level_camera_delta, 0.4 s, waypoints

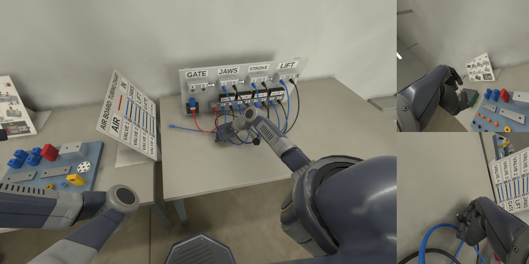R 134 662 507, 0 89 45, -92 17 -34, 4, tips 17 33 107, 18 61 108, 6 44 74, -10 40 66, -21 39 59. L -548 305 199, -47 82 33, 67 57 -47, 9, tips 17 -30 106, 18 -65 108, 7 -43 74, -10 -40 66, -21 -39 59. Base. Head -20 50. Camera 1514, 0 77 64, 100 0 0

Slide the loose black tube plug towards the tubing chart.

R501502500500500499496t503516490i504484490m500500498r500500497l500500498 L500500500500500500499t500501499i500501500m500500500r500500500l500500500 B500500500
